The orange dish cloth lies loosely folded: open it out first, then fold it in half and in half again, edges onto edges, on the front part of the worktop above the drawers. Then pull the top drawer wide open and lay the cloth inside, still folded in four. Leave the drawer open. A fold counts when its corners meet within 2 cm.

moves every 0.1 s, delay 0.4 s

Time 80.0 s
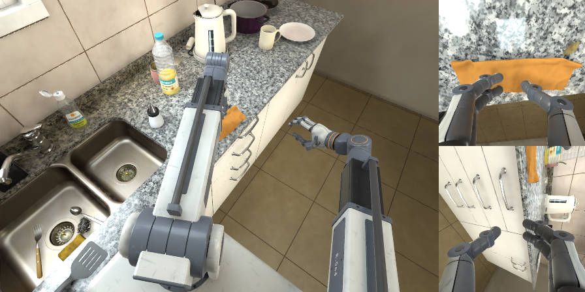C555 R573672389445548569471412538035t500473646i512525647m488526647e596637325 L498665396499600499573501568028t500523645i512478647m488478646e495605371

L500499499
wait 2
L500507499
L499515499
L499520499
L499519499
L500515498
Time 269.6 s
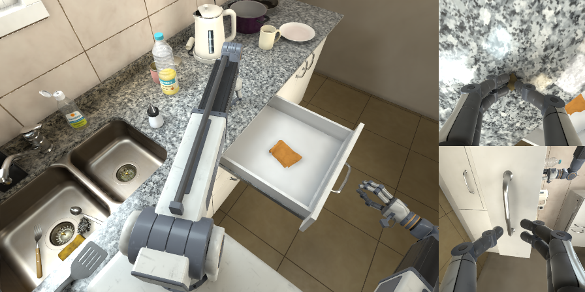C555 R635699339439516577486401510027t500477646i512522647m488522646e652676281 L509676427499600500600501495009t500514645i512488647m488487646e505614402

L500500500500500501500
hold
L499501500500500501500t500501501
L498501500
L496501501500501501500
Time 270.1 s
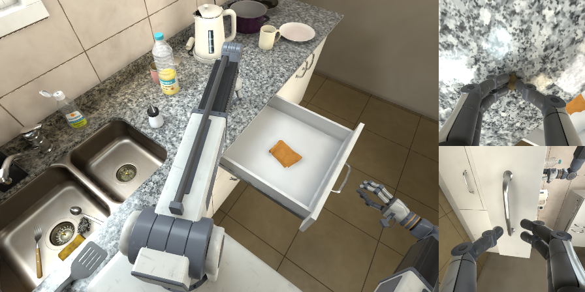C555 R635699339439516577486401510027t500477646i512522647m488522646e652677281 L509676427499600500600501495009t500514645i512488647m488488646e505614402

L494501502500502501500
L491501503501503501500
L490502503501504500500t500499500
L491502503500503500500t500498500
Lt500497499
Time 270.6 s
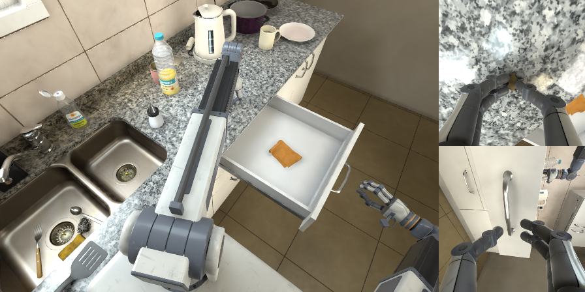C555 R635699339439516577486401510027t500477646i512522647m488522646e652677281 L509676427497600500600503493010t500515646i512488647m488488646e506614402

hold
Lt500497499
Lt500497499
hold
hold
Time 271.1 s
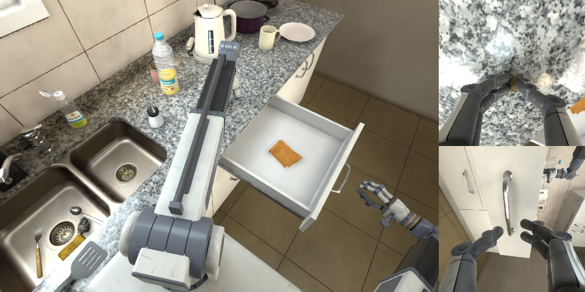C555 R635699339439516577486401510027t500477646i512522647m488522646e652677281 L506676428498600500599502489010t500515646i512488647m488488646e503614403

Lt500498500
L498501499500502500500t500498500
L498500498500505499500
L497500497500508498500
L495500497500510498500
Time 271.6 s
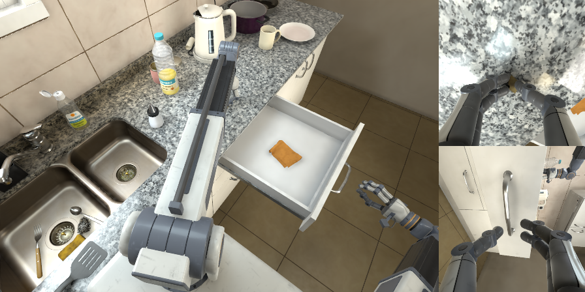C555 R635699339439516577486401510027t500477646i512522647m488522646e652677281 L506676428498600500599502489008t500513645i512488647m488488646e503614403

L494500498500511499500
L492500500500510500500
L490500502500507501500t500501500
L487500503499504500500
L486500504t500501501
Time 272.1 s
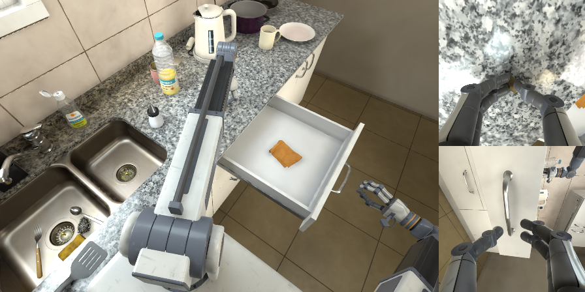C555 R635699339439516577486401510027t500477646i512522647m488522646e652676281 L505676428500600500597500476006t500512645i512488646m488488646e501614402

L484500504500500500500
L484500504
L484501504
L484501504
L484501504
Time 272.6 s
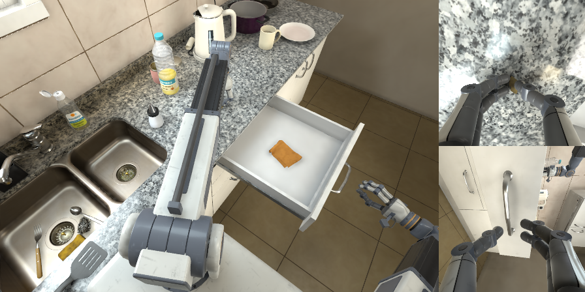C555 R635699339439516577486401510027t500477646i512522647m488522646e652677281 L500676429500600500595500470008t500513646i512488647m488488646e498614404

L484501504t500498499
L486501504
L487501504
L490500503
L493500502
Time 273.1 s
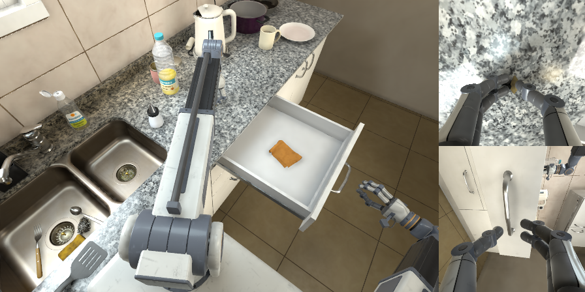C555 R635699339439516577486401510027t500477646i512522647m488522646e652677281 L493676431500600500595500470009t500514646i512488647m488488646e492614406

L496500500
hold
hold
hold
L499500499500488500500
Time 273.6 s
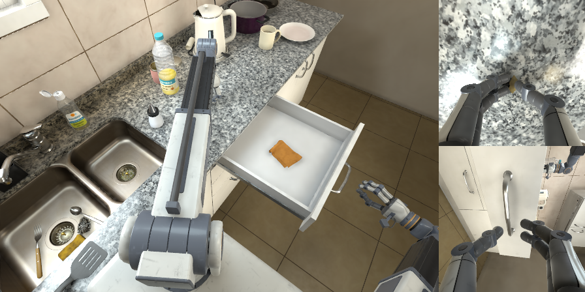C555 R635699339439516577486401510027t500477646i512522647m488522646e652676281 L488676433500600500595500470008t500513645i512488647m488488646e487614407

L499500499500475499500
L499500499500468499500
L499500498500467500500
L499500498500467500500
L500500499500467500500
L500500499500467500500t500501500
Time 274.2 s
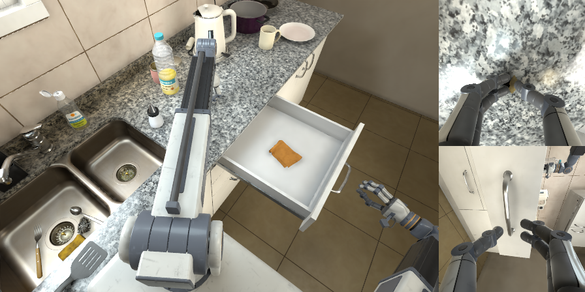C555 R635699339439516577486401510027t500477646i512522647m488522646e652677281 L488676433501600500600499490007t500512645i512489646m488488646e487614407

L500500499500467500500i500498500
L499500499500467500500
L499500499500467500500
L500500499500467500500
L500500499500467500500i500500501m500499501
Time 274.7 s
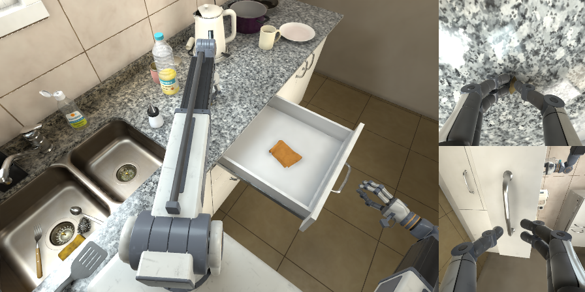C555 R635699339439516577486401510027t500477646i512522647m488522646e652677281 L488676432500600500590499545007t500512645i512489646m488488646e487614406

L500500500500467500500t500501501
L500500500500469500500
L500500499500479500500
hold
L500500499
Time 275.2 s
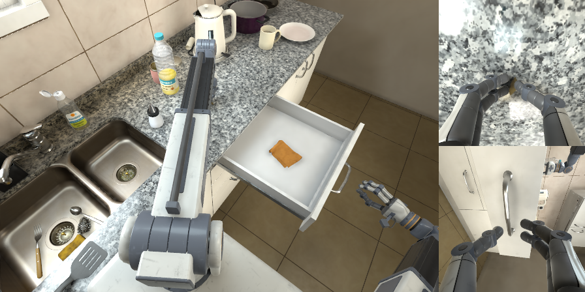C555 R635699339439516577486401510027t500477646i512522647m488522646e652677281 L488676432500600501552499585008t500513645i512488646m488488647e487614406

hold
hold
Lt500505500i500495500m500495500
Lt500506499i500494499m500494499
Li500494499m500493499
Lt500504500i500495500m500495500
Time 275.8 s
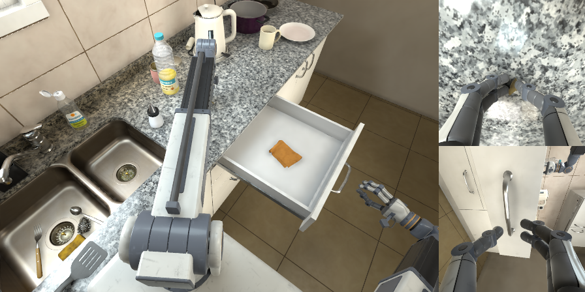C555 R635699339439516577486401510027t500477646i512522647m488522646e652677281 L488676432500600501531499595008t500513646i512488647m488488647e487614406

Li500499500m500498500
Lt500499500m500501500
Li500501500
hold
hold
